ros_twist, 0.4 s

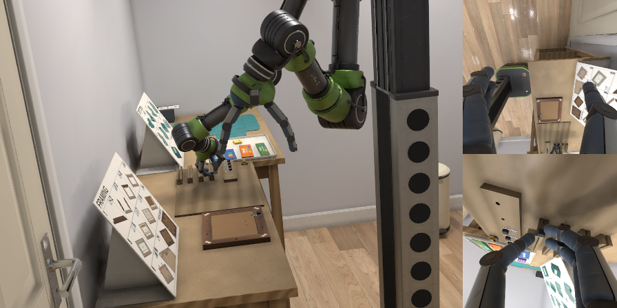R 466 -383 855, -3 -57 -82, 94 27 -22, 14, tips 0 -16 145, 12 15 146, -12 15 147. L 358 497 1172, 2 2 -100, 99 -14 2, 126, tips 0 75 145, 12 -74 147, -12 -74 147. Base. Camera 447 1669 1502, -3 -96 -28, -99 6 -11

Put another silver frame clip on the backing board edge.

right_twist: {linear: {x: -0.001, y: 0.000, z: -0.011}, angular: {x: -0.01, y: 0.02, z: 0.02}}
right_gripper: {position: 0.013}
right_thumb: {thumb_x: 0.000, thumb_y: 0.000, thumb_z: 0.000}
right_index: {index_x: 0.000, index_y: 0.000, index_z: 0.000}
right_middle: {middle_x: 0.000, middle_y: 0.000, middle_z: 0.000}
left_twist: {linear: {x: 0.000, y: 0.000, z: 0.000}, angular: {x: 0.00, y: 0.00, z: 0.00}}
left_gripper: {position: 0.126}
left_thumb: {thumb_x: 0.000, thumb_y: 0.000, thumb_z: 0.000}
left_index: {index_x: 0.000, index_y: 0.000, index_z: 0.000}
left_middle: {middle_x: 0.000, middle_y: 0.000, middle_z: 0.000}
cmd_vel: {linear: {x: 0.000, y: 0.000}, angular: {z: 0.000}}
